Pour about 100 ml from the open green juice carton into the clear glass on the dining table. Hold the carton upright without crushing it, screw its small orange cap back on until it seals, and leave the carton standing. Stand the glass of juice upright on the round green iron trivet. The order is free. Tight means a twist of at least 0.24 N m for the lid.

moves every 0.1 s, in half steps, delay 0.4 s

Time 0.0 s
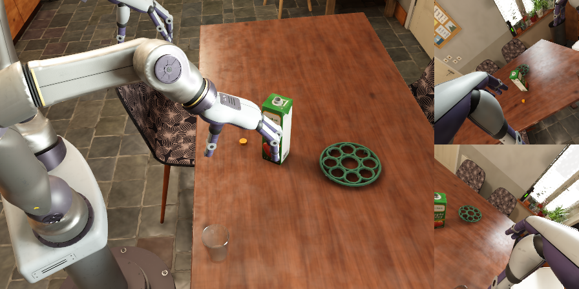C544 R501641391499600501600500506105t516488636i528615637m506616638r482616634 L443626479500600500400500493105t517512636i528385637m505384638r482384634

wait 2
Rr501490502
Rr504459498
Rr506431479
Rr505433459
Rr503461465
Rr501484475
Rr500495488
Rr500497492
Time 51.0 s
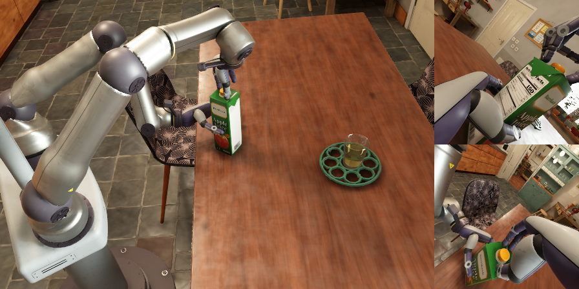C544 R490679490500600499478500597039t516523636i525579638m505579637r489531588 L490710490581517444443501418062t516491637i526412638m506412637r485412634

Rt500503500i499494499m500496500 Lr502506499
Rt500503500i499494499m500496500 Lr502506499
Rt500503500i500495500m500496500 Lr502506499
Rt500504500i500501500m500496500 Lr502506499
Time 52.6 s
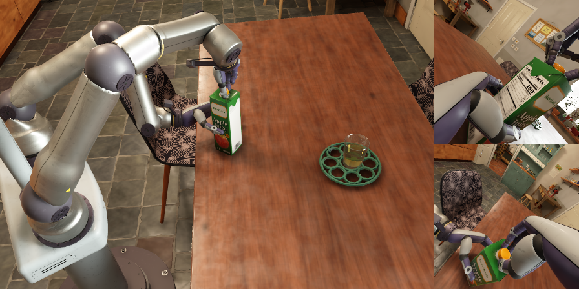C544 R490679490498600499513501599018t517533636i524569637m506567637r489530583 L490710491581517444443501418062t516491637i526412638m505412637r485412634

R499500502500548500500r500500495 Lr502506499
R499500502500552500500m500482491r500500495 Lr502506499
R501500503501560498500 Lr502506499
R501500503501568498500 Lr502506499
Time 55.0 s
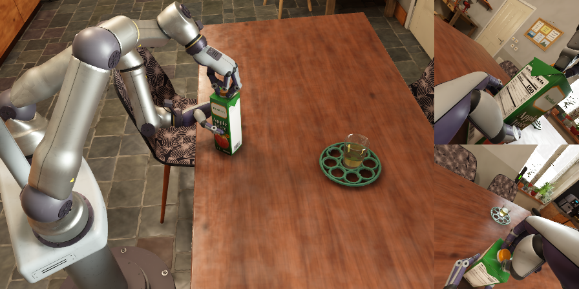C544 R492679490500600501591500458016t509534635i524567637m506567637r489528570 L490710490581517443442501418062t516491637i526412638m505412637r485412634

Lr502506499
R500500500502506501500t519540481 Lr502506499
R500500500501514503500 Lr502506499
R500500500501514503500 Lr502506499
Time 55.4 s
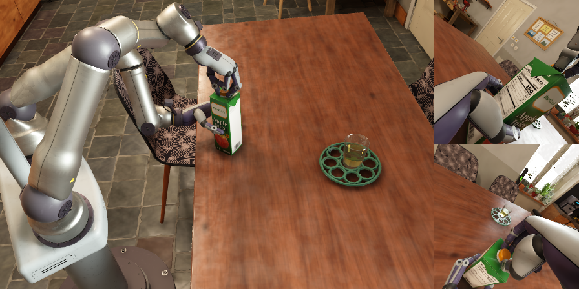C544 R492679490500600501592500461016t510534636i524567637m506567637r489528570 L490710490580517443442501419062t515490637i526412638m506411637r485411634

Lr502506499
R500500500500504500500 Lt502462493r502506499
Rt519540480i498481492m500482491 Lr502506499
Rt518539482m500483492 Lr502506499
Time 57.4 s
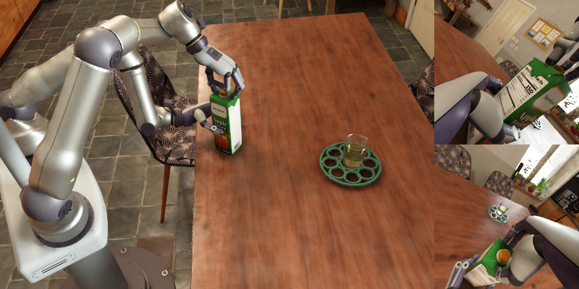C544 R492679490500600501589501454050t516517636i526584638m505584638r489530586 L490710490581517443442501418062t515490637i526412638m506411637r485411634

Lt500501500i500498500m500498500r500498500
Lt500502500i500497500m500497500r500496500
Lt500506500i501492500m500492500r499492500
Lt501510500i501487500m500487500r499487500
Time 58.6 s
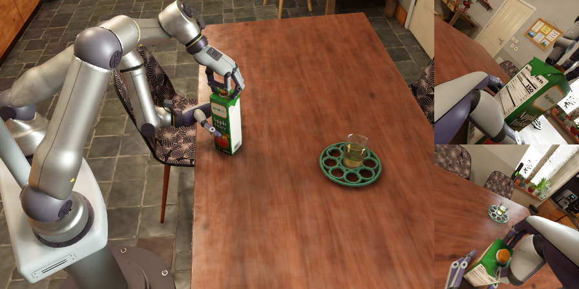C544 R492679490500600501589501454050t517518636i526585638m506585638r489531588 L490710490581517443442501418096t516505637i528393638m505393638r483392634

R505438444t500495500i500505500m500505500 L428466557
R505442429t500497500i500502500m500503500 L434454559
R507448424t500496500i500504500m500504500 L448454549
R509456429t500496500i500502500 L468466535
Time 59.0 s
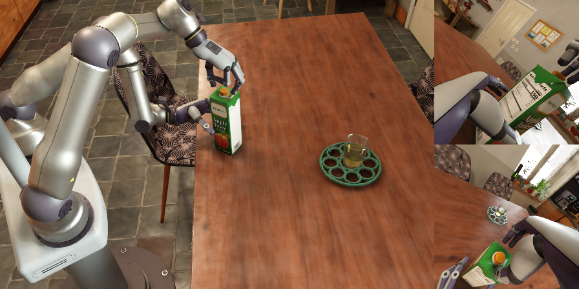C544 R492673488500600501589501454054t516516637i526587638m505587638r489531588 L484709495581517444443501418102t516508637i528390638m506390638r483389634

R509464441t500495500i500505500m500504500 L484482520
R506474460t500491500i501509500m500509500 L493492506
R504486478t500487500i501514500m500513500
Rt500484499i501513501m500516500
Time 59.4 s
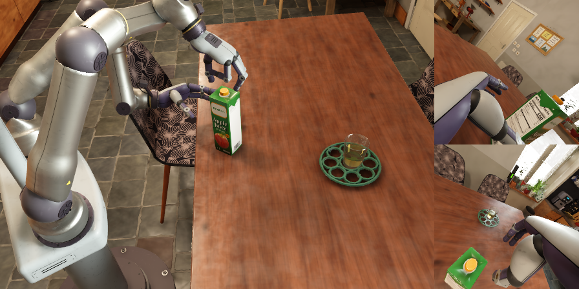C544 R493660475500600502589501454065t516511637i526592638m506593638r489531588 L470700507581517444443501418105t516513636i528385637m505384638r482384634

Rt500487499i501513499m500513500
R500500500
hold
hold
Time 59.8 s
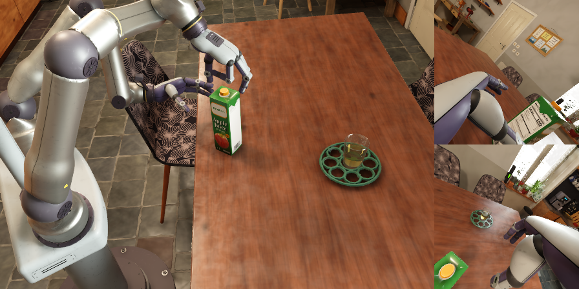C544 R494654465500600502589501454085t516500637i527602638m505603638r489531588 L468697509581517443442501418105t516513636i528385637m506384638r482384634

hold
hold
hold
hold
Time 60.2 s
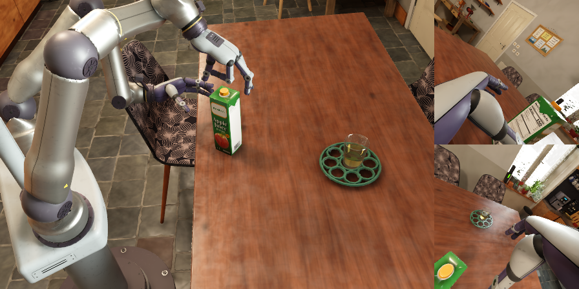C544 R494654465500600501589501454105t516487635i528615637m506615638r489531588 L468697509581517443442501418105t516513636i528385637m505384638r482384634

hold
hold
hold
hold
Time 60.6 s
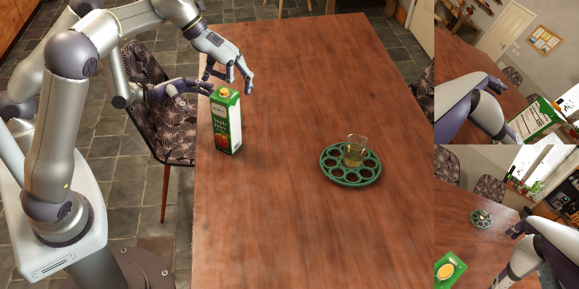C544 R494654465500600501589501454105t516488635i528615637m506615638r489531588 L468697509581517443442501418105t516513636i528385637m506384638r482384634

hold
hold
hold
hold
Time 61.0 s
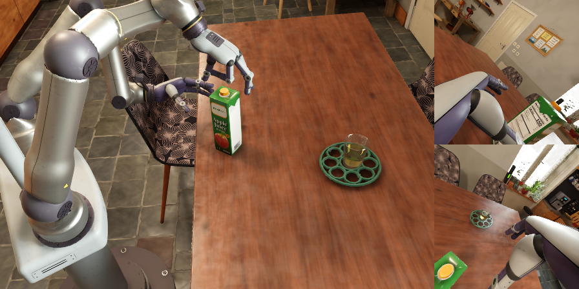C544 R494654465500600501589501454105t516488635i528615637m505615638r489531588 L468697509581517443442501418105t516513636i528385637m506384638r482384634

hold
hold
hold
hold
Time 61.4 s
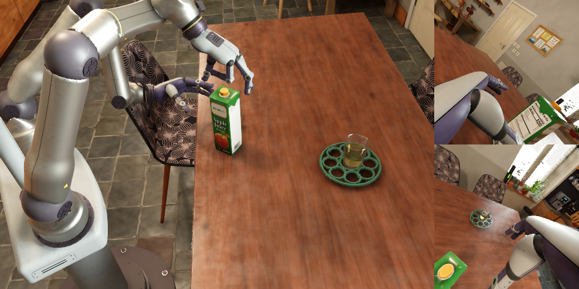C544 R494654465500600501589501454105t516488635i528615637m506615638r489531588 L468697509581517443442501418105t516513636i528385637m505384638r482384634

done
